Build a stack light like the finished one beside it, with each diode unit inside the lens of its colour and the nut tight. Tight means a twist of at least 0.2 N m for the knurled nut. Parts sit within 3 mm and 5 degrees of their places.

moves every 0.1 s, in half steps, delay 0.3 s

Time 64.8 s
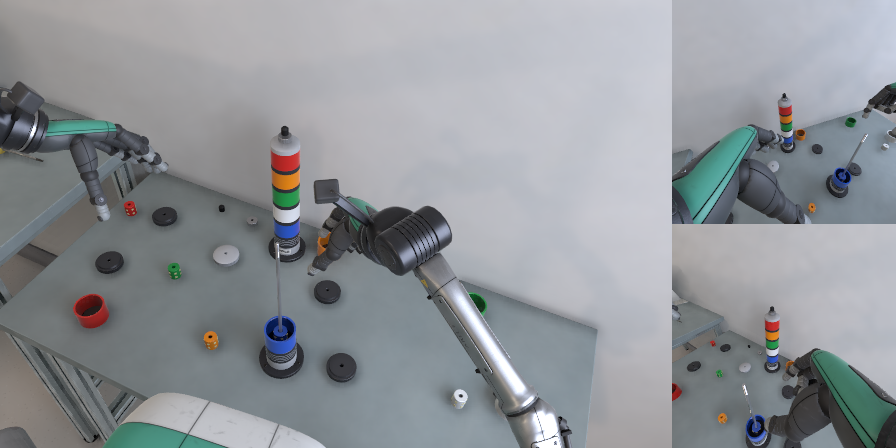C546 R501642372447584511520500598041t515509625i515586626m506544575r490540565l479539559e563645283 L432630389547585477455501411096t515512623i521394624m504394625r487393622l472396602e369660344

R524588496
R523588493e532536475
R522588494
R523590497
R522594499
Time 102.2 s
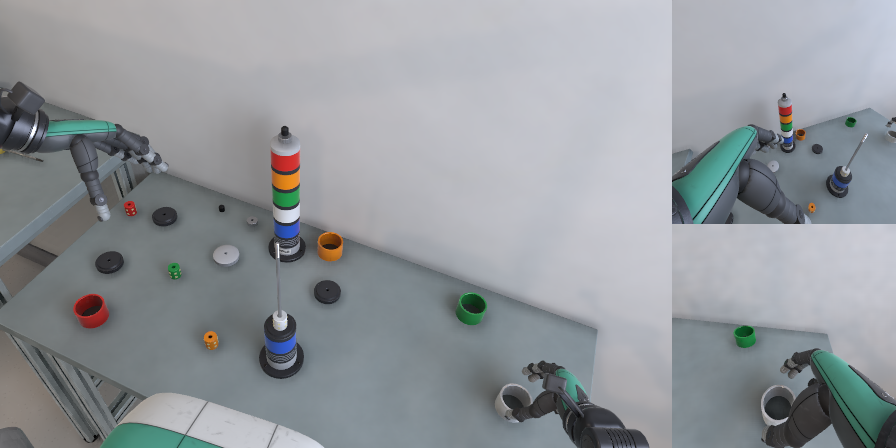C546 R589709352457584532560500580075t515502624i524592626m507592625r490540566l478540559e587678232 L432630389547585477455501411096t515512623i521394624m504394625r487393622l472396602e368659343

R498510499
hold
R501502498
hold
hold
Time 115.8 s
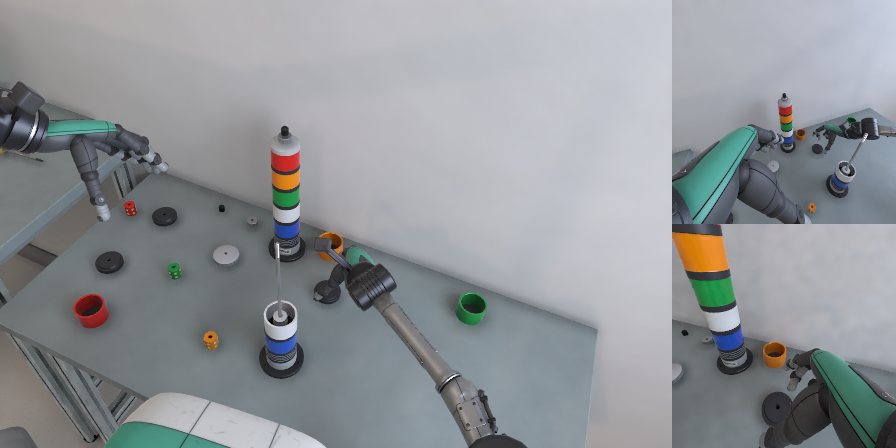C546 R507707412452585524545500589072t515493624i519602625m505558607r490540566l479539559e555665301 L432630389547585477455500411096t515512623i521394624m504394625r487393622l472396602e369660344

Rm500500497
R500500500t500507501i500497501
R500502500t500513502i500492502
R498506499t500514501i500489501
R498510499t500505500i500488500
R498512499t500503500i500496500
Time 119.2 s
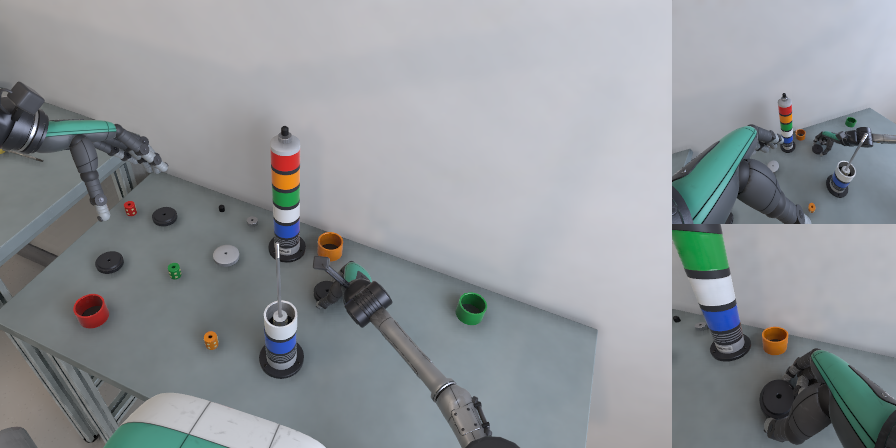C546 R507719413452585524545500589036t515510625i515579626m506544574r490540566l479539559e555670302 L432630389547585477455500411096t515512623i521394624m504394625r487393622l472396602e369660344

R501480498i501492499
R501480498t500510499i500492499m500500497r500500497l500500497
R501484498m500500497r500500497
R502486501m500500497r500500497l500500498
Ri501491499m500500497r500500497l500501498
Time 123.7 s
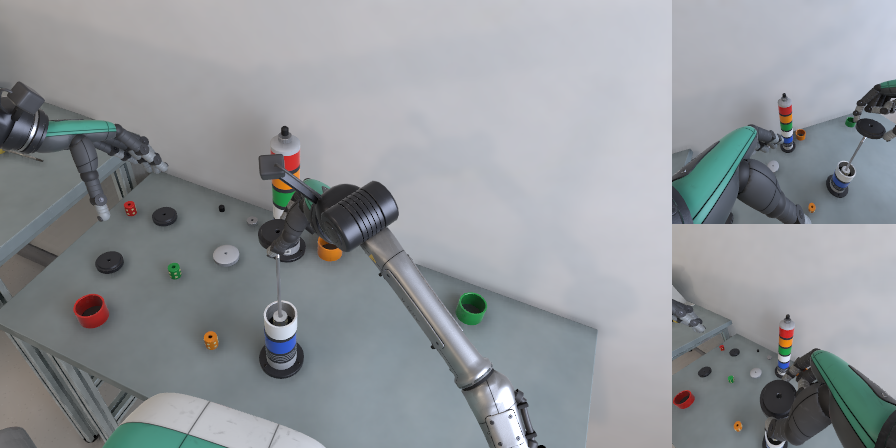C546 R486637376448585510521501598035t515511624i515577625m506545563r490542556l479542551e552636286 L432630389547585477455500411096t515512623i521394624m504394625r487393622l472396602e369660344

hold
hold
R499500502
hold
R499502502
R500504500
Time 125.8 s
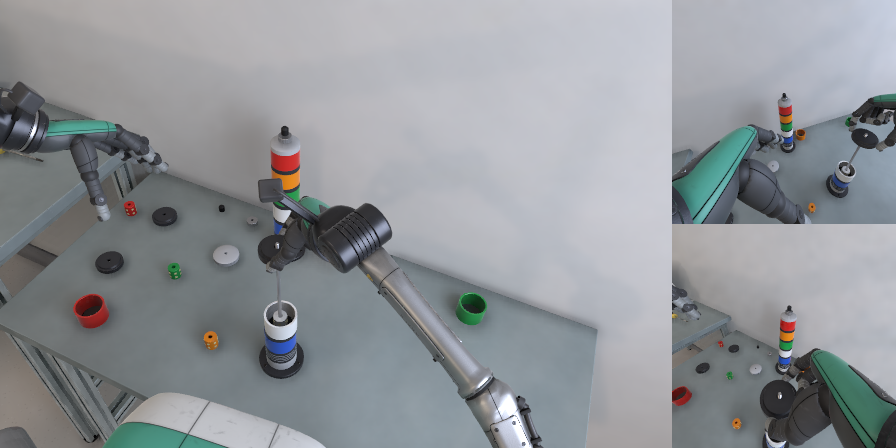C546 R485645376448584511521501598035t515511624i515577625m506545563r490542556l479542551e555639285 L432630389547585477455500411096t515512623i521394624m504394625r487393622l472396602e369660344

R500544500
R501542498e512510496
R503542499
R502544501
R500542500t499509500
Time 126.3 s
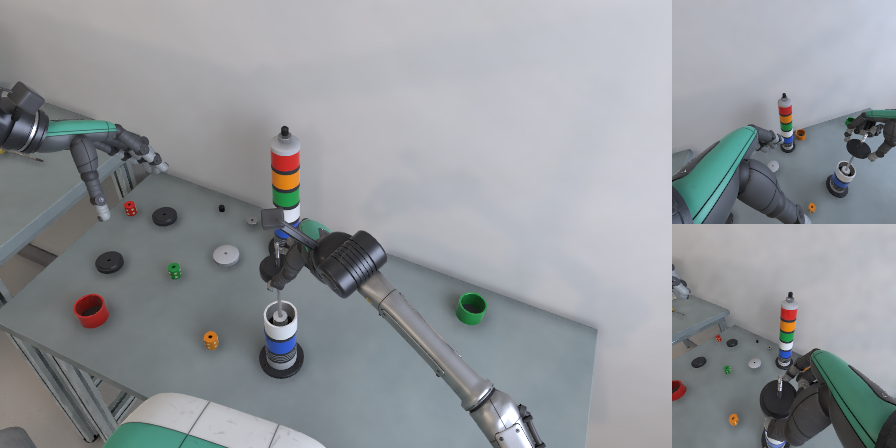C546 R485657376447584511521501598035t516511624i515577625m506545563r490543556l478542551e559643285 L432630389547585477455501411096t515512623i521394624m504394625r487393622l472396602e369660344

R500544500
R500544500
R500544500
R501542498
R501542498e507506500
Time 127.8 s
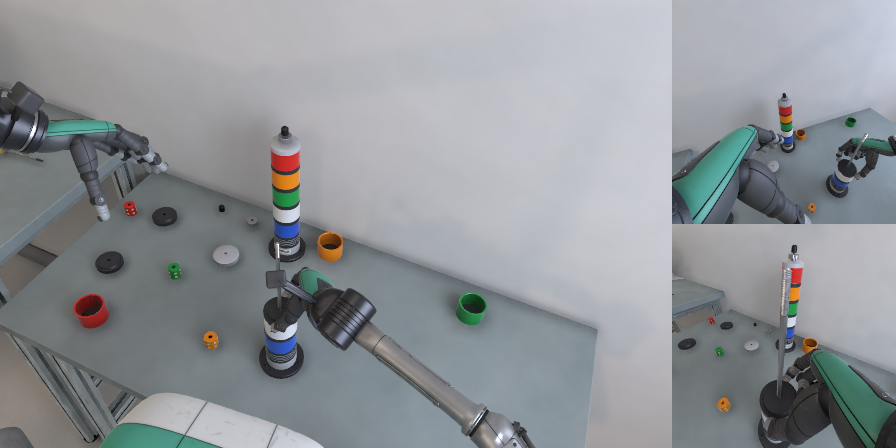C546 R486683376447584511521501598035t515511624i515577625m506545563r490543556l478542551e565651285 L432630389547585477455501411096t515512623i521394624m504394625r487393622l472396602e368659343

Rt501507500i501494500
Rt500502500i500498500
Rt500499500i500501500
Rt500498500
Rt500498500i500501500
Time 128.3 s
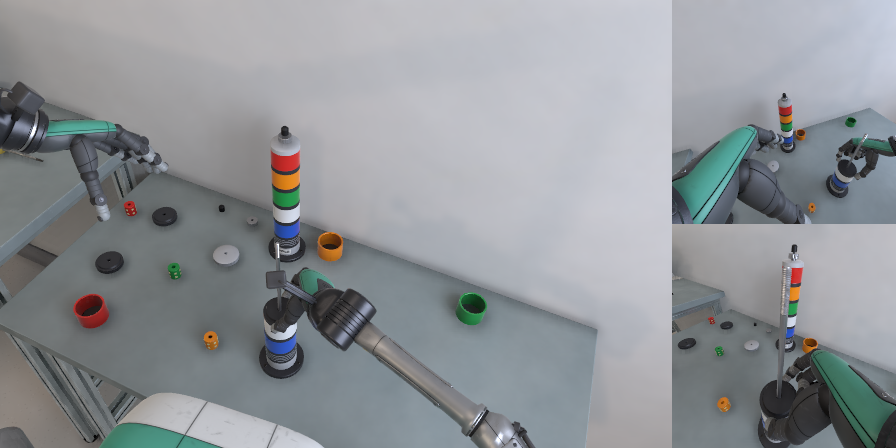C546 R486683376448584511521501598035t515511625i515578626m506545563r490543556l478542551e565651285 L432630389547585477455501411096t515512623i521394624m504394625r487393622l472396602e368659343

Rt500498500i500502500
Rt500495500i500507500m500500502r500499501l500499501
Rt500490500i500513500m500499506r500499502
Ri500512500m500498507r500498506l500499504
Rt500496500m500499507r500499504l500499504
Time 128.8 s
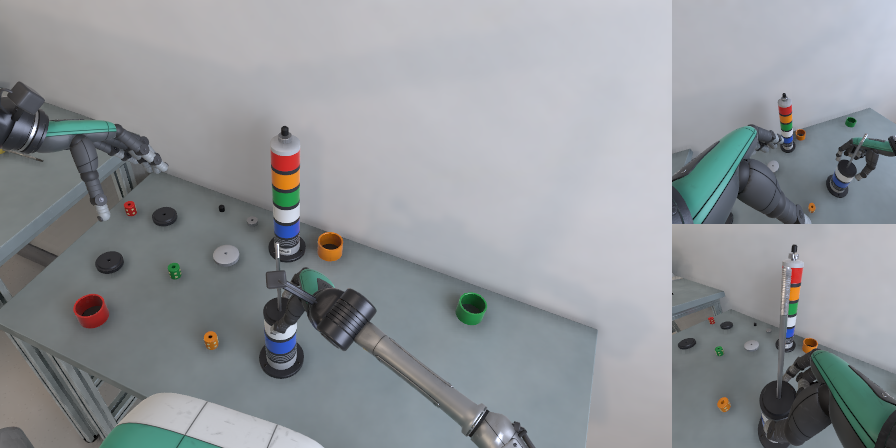C546 R486683376448584511521501598040t515508625i515580625m506545563r490543556l478542551e565651285 L432630389547585477455501411096t515512623i521394624m504394625r487393622l472396602e368659343

Rm500500505l501499506
Rm500501504r501498503
Rl501499504
Rm500500501r500499503l500500502
Rl500500501
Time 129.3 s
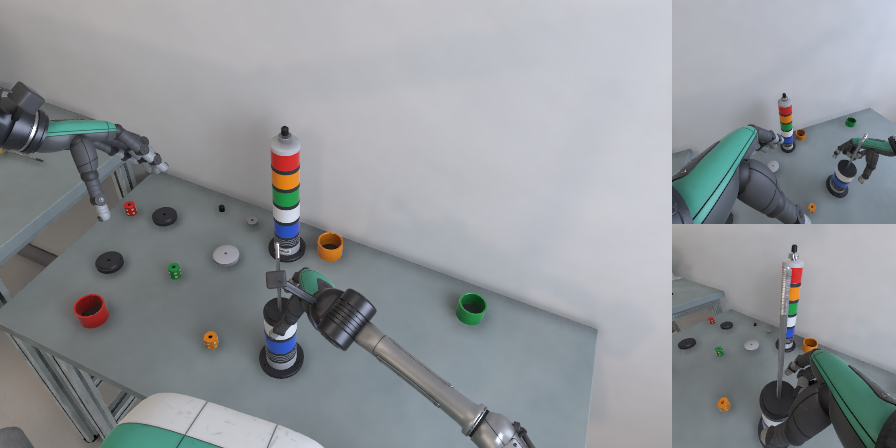C546 R486683376448584511521501598054t515500625i515593626m506543572r490541561l479539557e565651285 L432630389547585477455500411096t515512623i521394624m504394625r487393622l472396602e368659343

hold
Rr500501501 Lr500502500
Rr500501501 Li501500500m501500500r500520501l501508504
Rr500501501 Li502500500r501551487l503537506
Li502500500m502500500r502562457l507561486
Lr502541448l506553460
Lr502514463l504526456
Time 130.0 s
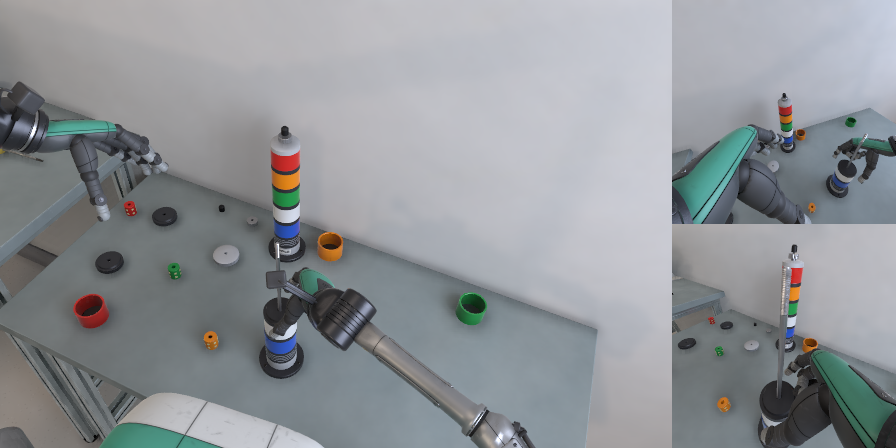C546 R486683376448584511521501598054t515500625i515593626m506544574r490540565l479539559e565651285 L432630389547585477455500411096t515512623i522395624m505394625r488407623l472401605e368659343

Lr501501487l500503474
Ll500500492
R503500499 L500500500r500500496l501499495
R515498498 L500510504
R532496493 L498522511r500500498l500499497
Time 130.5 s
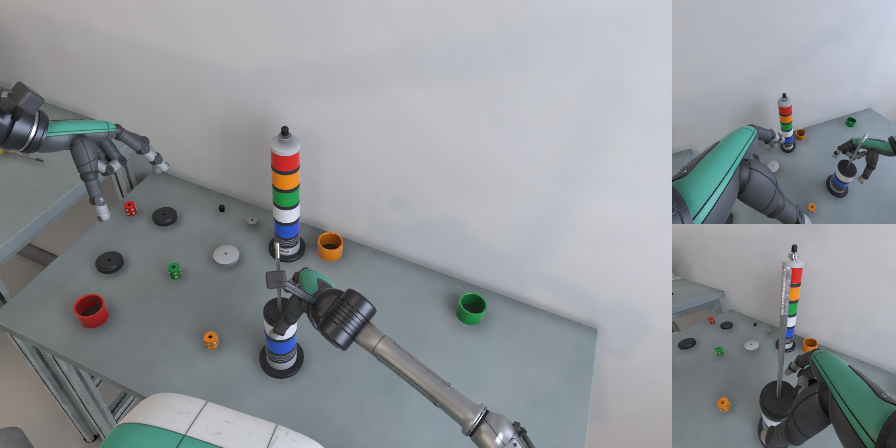C546 R486683376448584511520501598054t515500625i515593626m506544574r490540566l479539559e565651285 L432630389547585477455500411096t515512623i523394624m506394625r490460570l478461564e368659343

R550494490 L497534517
R562494490 L495542525
R576496497500508500500 L491552530r500499500
R587500506500516500500e527506463 L490562532t500497501i500506501m500503500
R591504515500524500500 L491568534t500492501i500511501m500508500
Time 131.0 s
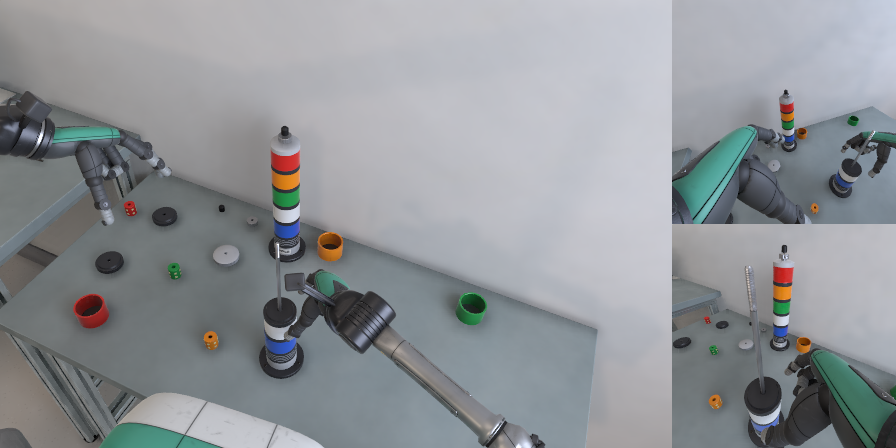C546 R493683374448584511521500598054t515500625i515593626m506544574r490540566l479539559e569652281 L432635392547585477455501411096t515512623i523394624m506394625r490460566l479461559e367662343

R591506524500530500500 L493570535502500501500t500488501i501514501m500512500
R592510529498534499500 L493570535t500488500i501512500m500512500
R591510531498534499500 L493568535t500489500i500511500m500512500
R589508530501534498500 L493566535t500488500i500511500m500512500
R589510527501534498500 L493564535t500486500i500511500m500512500
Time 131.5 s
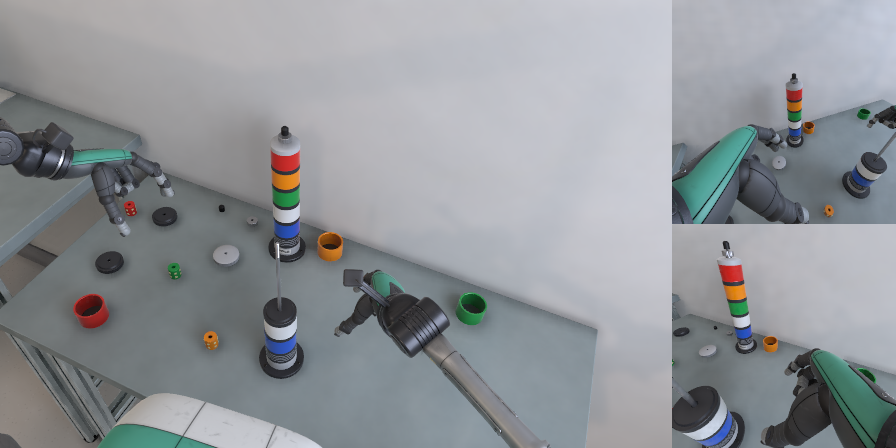C546 R517683378450584521539501592054t515500625i515593626m506544574r490540566l479539559e575655273 L430652401547585477455501411081t515502624i524408626m506404625r490460566l479461559e362669340

R587510526501536498500e499496497 L493566535t500489500i500505500m500510500
R586512528500536500500 L495568536t500497500i500504500m500505500
R586510531500534500500 L495570536t500497500m500503500
R589510535500534500500 L494566534502500501500t500496499i500504499m500503499r500500499
R590510533501534498500 L493568531t500499500i500500499m500501500
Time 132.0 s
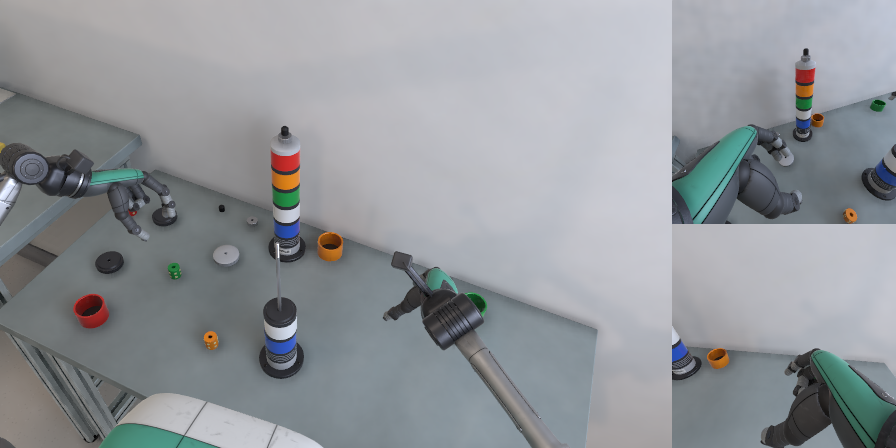C546 R541686385459585535566501575054t515500625i515593626m506544574r490540566l479539559e577655271 L428670411547585477455501411047t515484624i524422626m506422625r490460566l479461559e359674338

R588508532501534498500 L491566530t499500500i500499500
R585510530501534498500 L492568525t500501500
R580518529500532500500 L492570521
R563530526500522500500e487506525 L495566516
R546540521501512498500 L496558511r500500501
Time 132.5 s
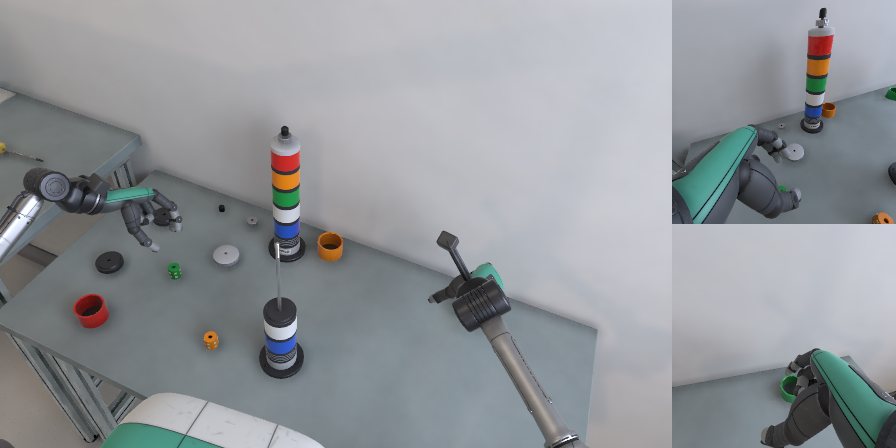C546 R565689394472584545585501552054t515500625i515593626m506544574r490540566l479539559e575656274 L427688419546586477455501411044t515483624i524424625m506424625r490460566l479461559e359677338

R530546516 L498548508
R521544512500502500500 L499538506
R513534510 L500528504
R508524507 L498520503
R503512502 L499510502
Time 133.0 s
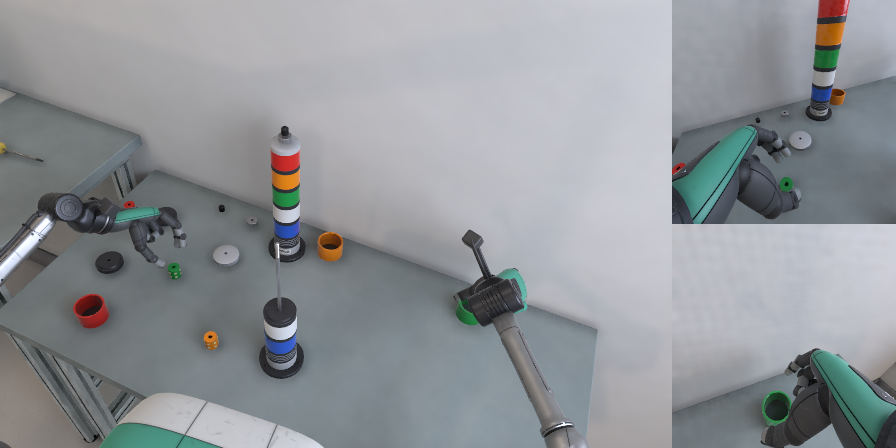C546 R579699400478585549592500540054t515500625i515593626m506544574r490540566l479539559e573659280 L426704423546586477455501411044t515482624i524424625m506424625r490460566l479461559e358680338

hold
hold
R500498500
hold
Rt500499500i501502500m500500504
Rt500495500i504507500m499505523
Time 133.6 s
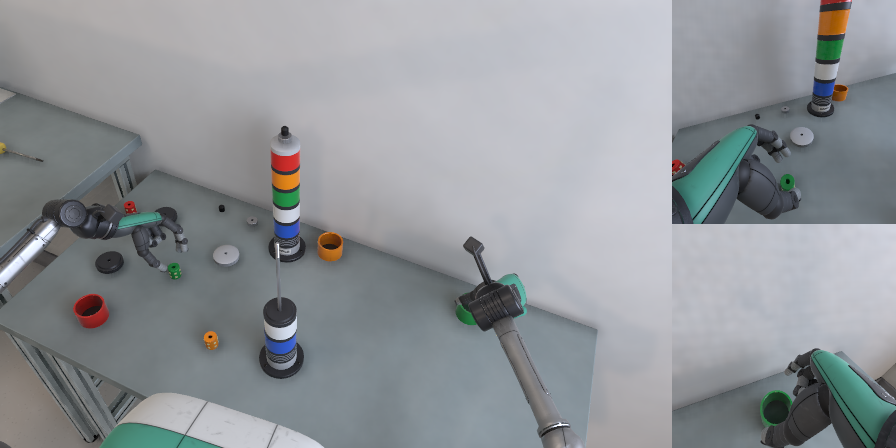C546 R581703401478585549592501540054t515500625i515593626m506544574r490540566l479539559e573662282 L426708424546586477455501411044t515482624i524424625m506424625r490460566l479461559e358680338

Rt500491499i506510499m499528544
Rt500490499i507509499m500552544
Rm501554526
Rt500496499m502534505
Rm501516500
Rm500506499
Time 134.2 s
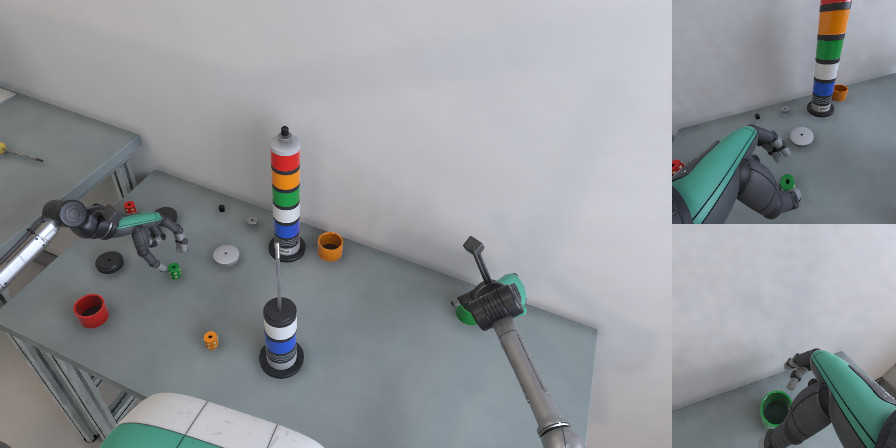C546 R581703401478585549592501540080t515492624i521604625m505569619r490540566l479539559e573662282 L426707424546586477455501411044t515482624i524424625m506424625r490460566l479461559e358680338

Rm500503500
hold
Rt500510502i501496501m500495500 L500500500
R498502499i501490501m500490500 L500502500
R497506501t500508501i500488500m500488500 L500506500
R496510502t500504500i500496500m500495500 L498508499
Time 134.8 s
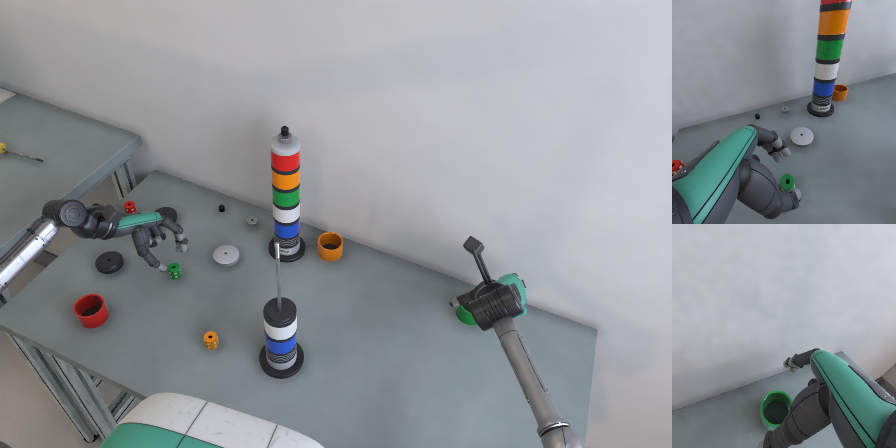C546 R581703401478585549592501540096t515488623i523605624m506606625r490540566l479539559e573662282 L426707424546586477455501411044t515482624i524424625m506424625r490460566l479461559e358680338

R496512502t500503500i500497500m500496500 L497508501
R497514501t501500500m500499500 L496510500
R497516501t500504501i500495500m500496500r500500499l500500499 L498512499
R500520500t500502500i500499500m500499500r500500501l500500501 L498514499
R500522500t500505500i500499500m500498500r500500499l500500499 L500516500
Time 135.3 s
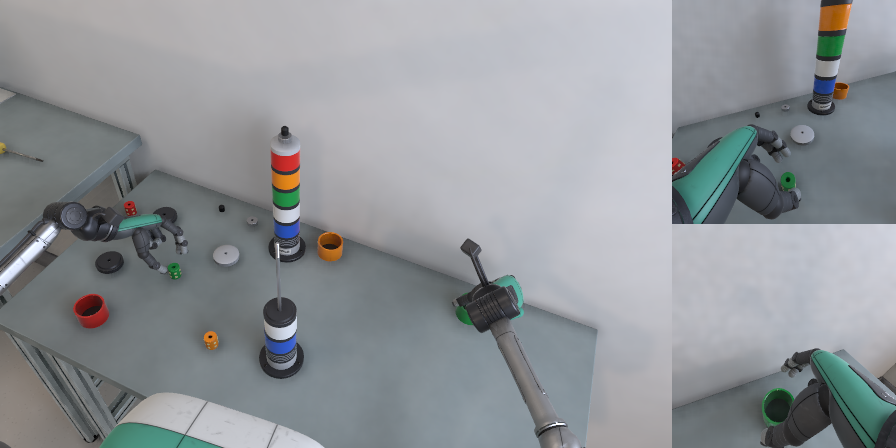C546 R580705401478585549592501540080t515499625i524594626m506594625r490540566l479539559e573663282 L426709424546586477455501411044t515482624i524424625m506424625r490460566l479461559e358681338

R500524500t500498499i500501500m500501500r500500501l500500501 L501516498
R500522500t500499500i500501500 L501516498
R500518500t500499500 L500514500
R500516500 L500512500
R498514499 L500510500
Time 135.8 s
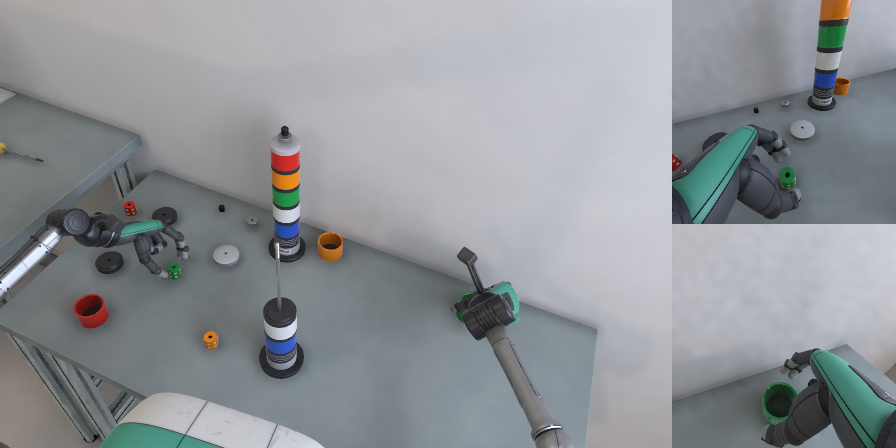C546 R580710402478585549592501540074t515502625i524591626m506592625r490540566l479539559e573665283 L426713424546586477455501411044t515482624i524424625m506424625r490460566l479461559e358681337

R498510499 L500506500
L500502500
R501500498
hold
hold
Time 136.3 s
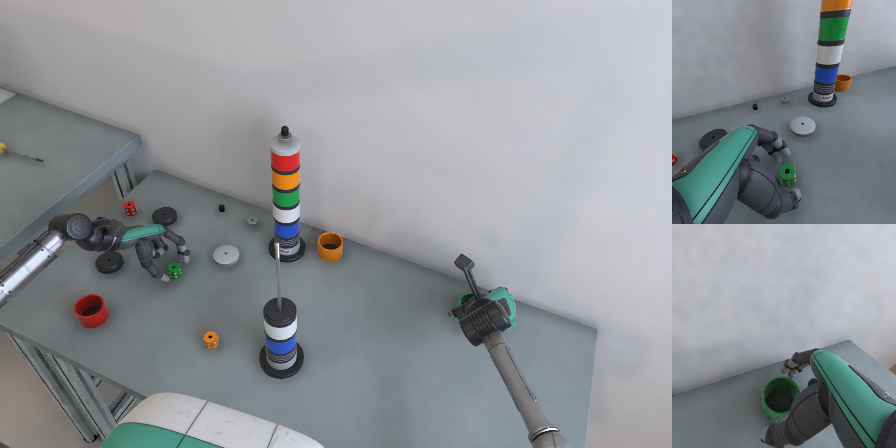C546 R580715402478585549592501540076t515501625i524592626m506593625r490540566l479539560e573667283 L426717424546586477455501411044t515482624i524424625m506424625r490460566l479461559e358682337

Rt500503500i500496500m500495500 Lt500496500i500504500m500504500
Rt500504500 Li500505500m500505500
Ri500496500m500495500 Lt500496500i500505500m500505500
Rt500504500i500496500m500495500 Lt500497500i500505500m500505500
Ri500496500m500495500 Lt500497500i500505500m500505500
Rt500503500i500496500m500495500 Lt500497500i500505500m500505500
Rt500503500i500496500m500495500 Lt500497500i500505500m500505500
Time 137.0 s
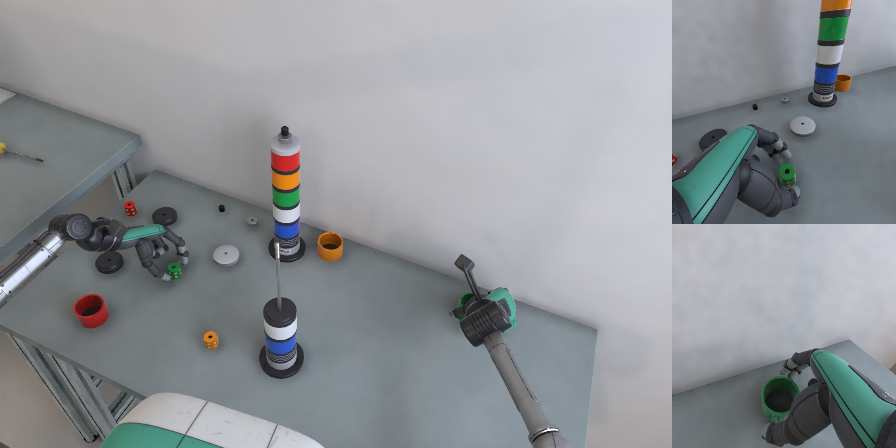C546 R580715402478585549592501540069t515504625i524588626m506588625r490540566l479539560e573667283 L426717424546586477455501411036t515479624i524428625m506428625r490460566l479461559e358682337

Rt500504500i500496500m500495500 Lt500497500i500505500m500505500
Ri500495500m500495500 Lt500497500i500505500m500505500
Rt500504500i500495500m500495500 Lt500497500i500505500m500505500
Rt500499500i500495500m501500500 Lt499496500i500505500m500505500
Ri500495500m500501500 Lt499501500i500506500m500500499
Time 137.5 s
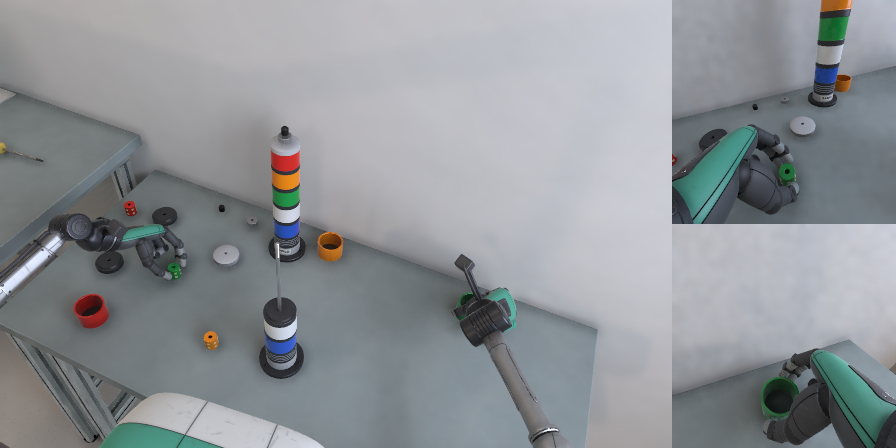C546 R580715402478585549592501540057t515509625i524582626m506580625r490540566l479539560e573667283 L426717424546586477455501411024t515475624i524436625m506436625r490460566l479461559e358682337

Rt500502500i500499500m500499500l500500499 Lt500497500i499501500m500502499
Rt500508499i500499499m500496499r500500498 Lt501492498i499502498m500504498r500500498l500500499
Rt500513499i500497499m500494499r500500497l501500497 Lt501489497i499502498m500505498r500500497l500500497
Rt501513499i499495499m500494499r500500497 Lt501491498l501500497
Rt501512499i499493499m500493498r500500497l501500497 Li499504499r500500497
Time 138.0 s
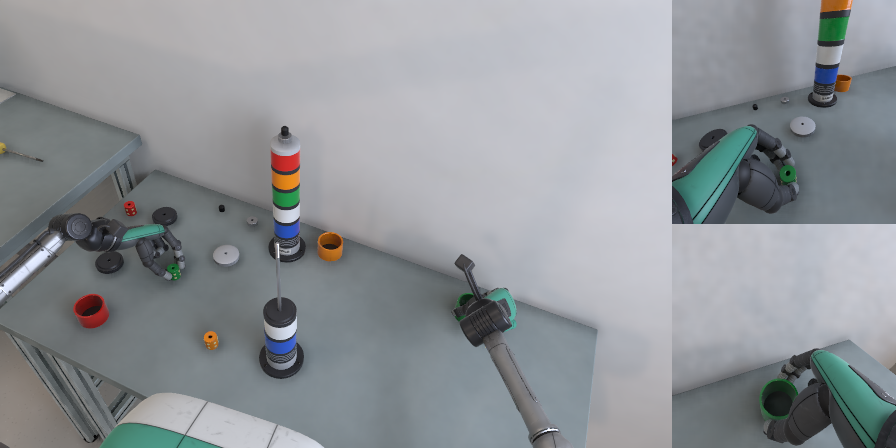C546 R580715402478585549592501540054t515509625i524576626m506579625r490540566l479539560e573667283 L426716424546586477455501411020t515475625i524442626m506439625r490460566l479461559e358682337

R500492500r500500497 L500494500r500500497l501499498
R500480500m500493499r500500497l500500498 L500478500t500491498l500500498
R498462499r500500497l500500498 L500460500r500500497l500500498
R498444499 L499442497l500500498
R495432497r500501497l500501498 L504432493r500500497l500499498
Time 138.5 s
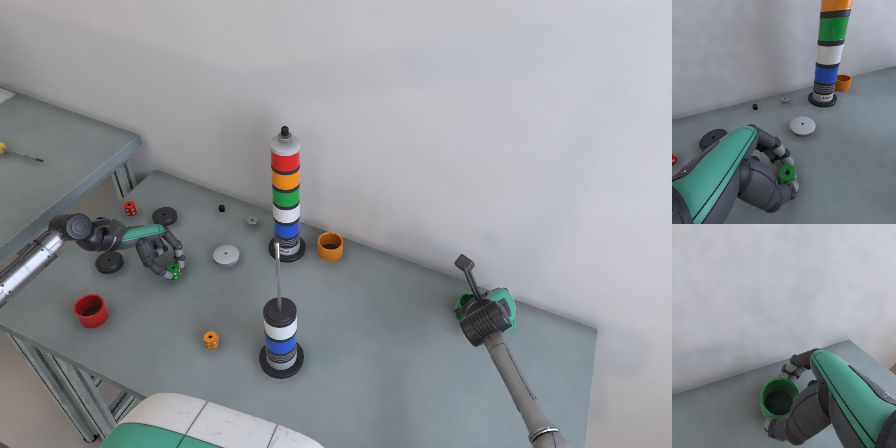C546 R580715402478585549592501540050t515511624i524577625m507577625r490540562l479539556e573666283 L426716424546586477455501411018t516473624i523441625m506440625r490460562l479460556e358682337

R488424488500496500500 L515420486500502500500t500490498l500499498
R481424477500492500500 L531418476499506502500r499499498l500499498
R472428462500484500500r500501498l500501498 L545418468499508502500i500505498m500505498
R463436452500478500500e518472455 L549422464500508500500t500489497m500506498l500499499
R459440448500476500500 L549424464500508500500r500499499e514482515
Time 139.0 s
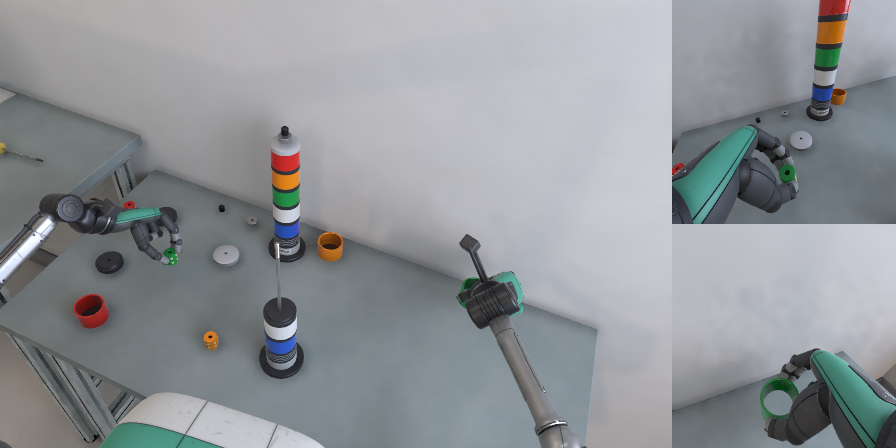C546 R578700401478585549591501541050t515511624i524576625m507577625r490541558l479540553e573661281 L427701423546586477455501411018t516473624i523441625m506440625r491460558l479459553e359680338

R457436447500476500500t501513499r499502499l500501499e516480454 L548422463500508500500i499504499
R457450447497480501500 L549432462498508499500r500499499
R457438451500482500500 L549422464501508498500
R456438445500482500500 L549424462500508500500
R456436445499482502500 L551422461500510500500
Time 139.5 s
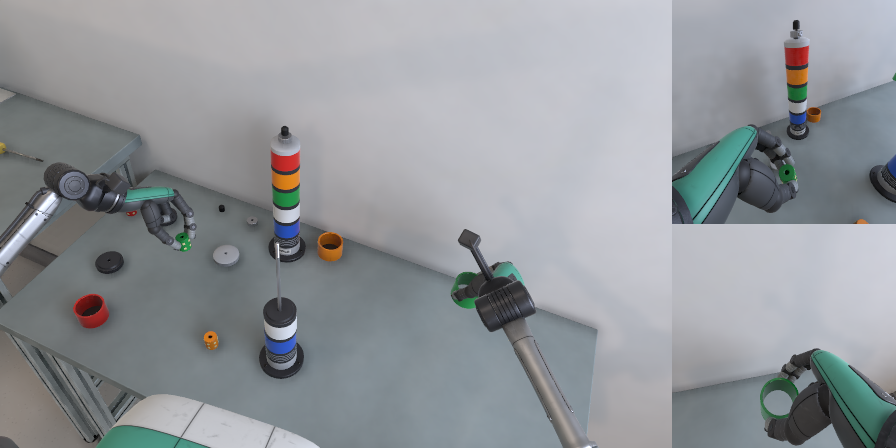C546 R568683389470585544583500556050t515511624i524576625m507577625r490542556l478541551e577656270 L439681413544586474448500414017t515472624i524441625m506440625r490458557l478458551e363676342

R456438448499484502500 L552424464500510500500
R455440450497484501500 L551424465500508500500e537464524
R455438450498482499500 L551424465498508499500
R454434449500482500500e500492484 L549422462500508500500
R456438448499484502500 L549426462500508500500e545460518
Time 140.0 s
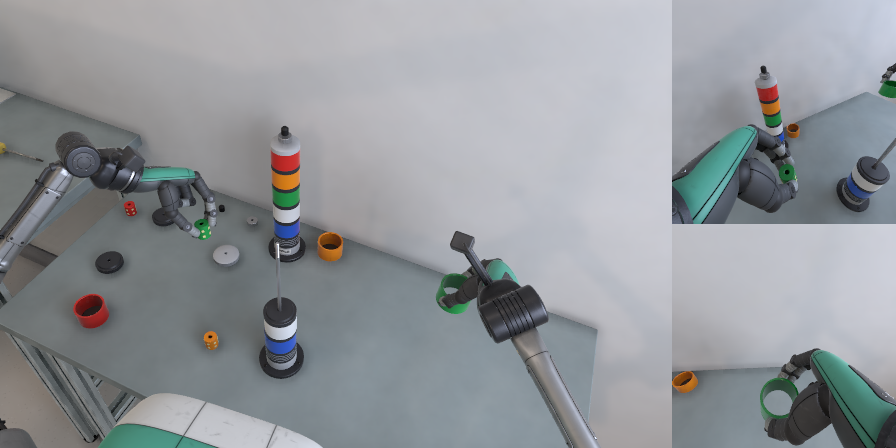C546 R558669377464584540574500567050t515511624i524576625m507577625r490543556l478542551e579652261 L450663404542586471443501418017t515472624i524441625m506439625r490458556l478458551e371671349

R459438452499484502500e498494492 L549426462500508500500
R458436449500484500500e498498499 L551428461500508500500
R458440449500484500500 L553440457500506500500
R457434451500482500500e495492504 L560452450500504500500
R456434453499484502500e493490512 L562468444
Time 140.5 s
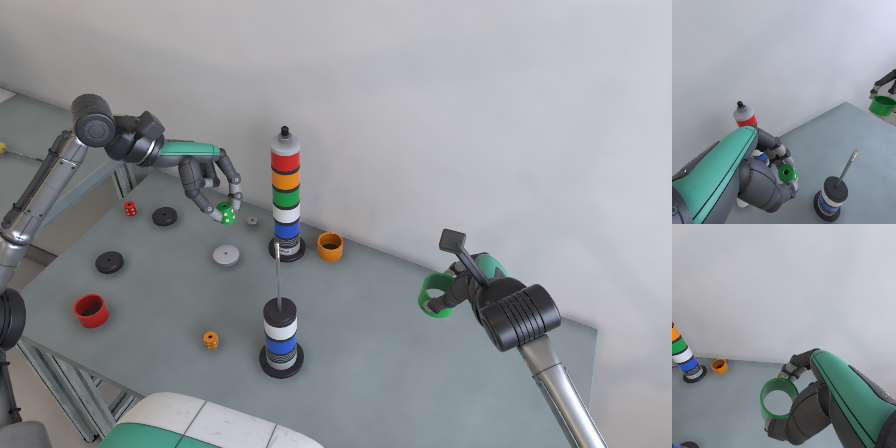C546 R545651363458584534563500578050t515511624i524576625m507577625r490543556l478542551e579649256 L464641394540586468436501423017t515472624i524441625m506439625r490458556l478458551e382660353

R460444457497486501500 L558484446501502498500t501490498m499507497r500499499
R468454464498488499500 L550496455
R474460470500488500500 L536508470e505496499
R478468475 L523514481
R485478482500494500500e497500512 L510520492
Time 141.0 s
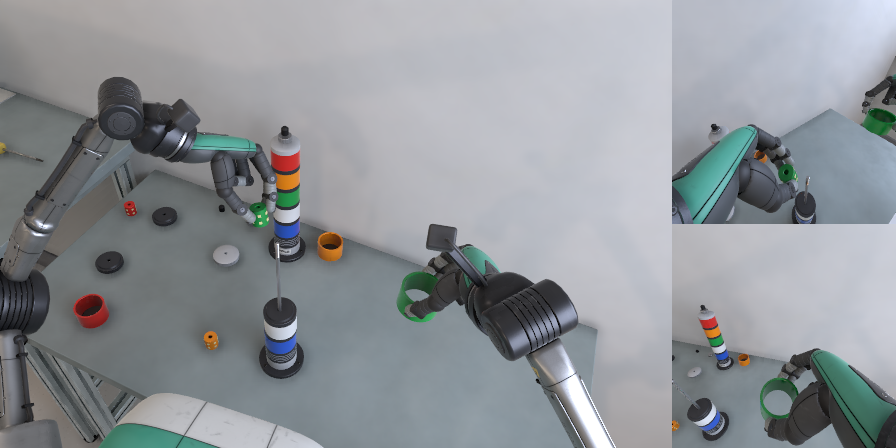C546 R534636351454584528552500585050t515511624i524576625m507577625r490543556l478542551e577647257 L478631381538586466434500425017t515472624i524441625m506439625r490458556l478458551e392652355

R489482487 L501516498
R495492492
hold
R502500501499498502500 L502500501
hold
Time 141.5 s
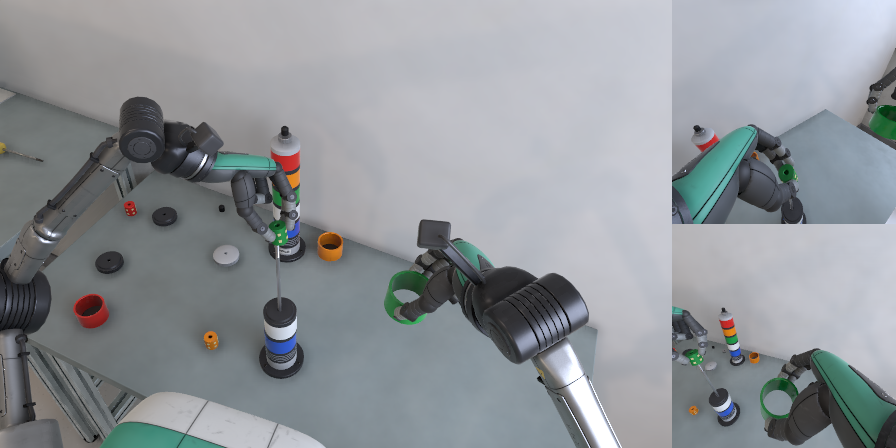C546 R528628344453585524545500589050t515511624i524576625m507577625r490543556l478542551e576645259 L485634376539586467433501425017t516472624i524441625m506440625r490457556l478458551e392652355

R498498499500500500500
R498498499
hold
L498498499
hold
